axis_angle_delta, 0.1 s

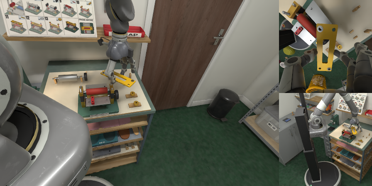R 522 99 991, 0 0 -100, 100 -3 0, 50, tips 0 -37 175, 30 98 175, 0 35 178, -30 94 176. Base. Camera 65 -191 1374, 70 26 -66, 45 -88 13

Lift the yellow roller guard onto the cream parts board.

position: 2.5 -2.8 -1.1; rotation: 0.00 -0.01 -1.00 16.5; gripper: 3.5; thumb: 0.0 1.9 -0.5; index: 0.0 0.0 0.0; middle: 0.0 -3.0 -1.0; ring: 0.0 0.1 0.0
base: 0.0 0.0 0.0
